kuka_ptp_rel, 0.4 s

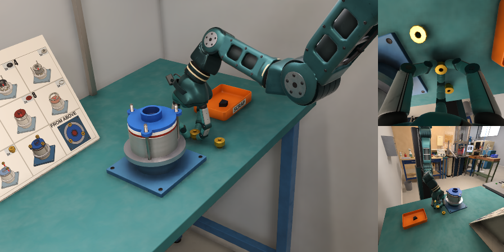R joints 15 24 74 34 -77 119, 551 -65 880, 0 0 -100, -71 -70 0, 20, tips 0 -18 152, 16 9 152, -16 9 152. Torso joints 772. Base. Camera -68 735 1494, 54 -67 -51, -80 -59 -6

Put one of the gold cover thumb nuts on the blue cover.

PTP_REL {A1 0.00, A2 0.31, A3 0.68, A4 -0.12, A5 -0.83, A6 0.58}
GRIP(4.9)
